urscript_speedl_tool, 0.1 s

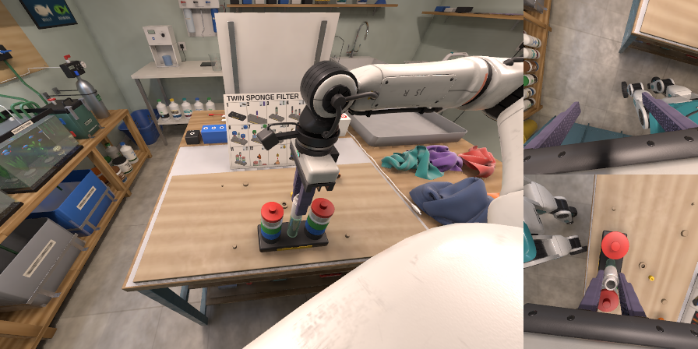R 89 346 257, 0 100 0, -10 0 100, 29. L -371 246 -102, 0 100 0, 88 0 48, 128. Base. Head -29 44. Camera 1375, 0 70 72, 100 0 0

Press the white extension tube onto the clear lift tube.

speedl(in_tool([-0.001, -0.001, 0.043, 0.00, 0.00, 0.00]), a=5) # right
rq_move(216) # right
speedl(in_tool([0.000, 0.000, 0.000, 0.00, 0.00, 0.00]), a=5) # left
rq_move(0) # left
set_base([0.000, 0.000, 0.00])
set_head([0.00, 0.00])
